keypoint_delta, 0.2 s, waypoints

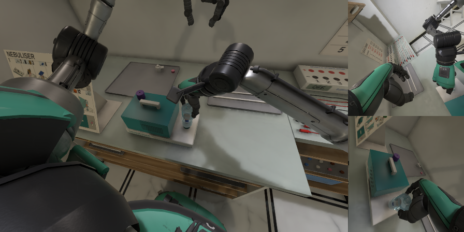R 27 326 285, 1 100 0, -47 0 88, 28, tips 14 17 124, 15 75 125, 7 45 63, -10 43 56, -22 42 51. L 64 113 398, -1 100 -1, -97 -1 23, 38, tips 15 -20 124, 24 -73 125, 6 -73 125, -10 -40 66, -22 -39 59. Base. Head 31 46. Camera 1291, -5 79 62, 100 6 0

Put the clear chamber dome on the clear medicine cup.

R501502500492501514507501488t501516498i502484497m500500500r500499500l501500500 L501500500495500501503500498t501500500i500500500r500500500l500500499 B500500500 E499500
